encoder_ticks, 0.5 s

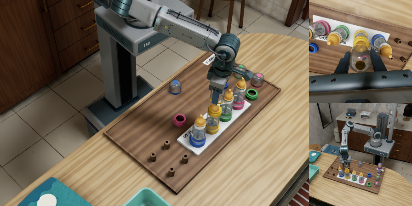R joints -128 -63 -105 88 -62 78 4, 618 -114 215, 0 0 -100, 41 -91 0, 46. Torso joints 584. Base. Camera 1181 -906 1260, -49 43 -76, 65 76 1
597,1326,853,3047,1340,2933,2097,46,584,0,0,2048

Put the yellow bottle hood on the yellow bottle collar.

591,1294,821,3068,1306,2888,2114,40,584,0,0,2048
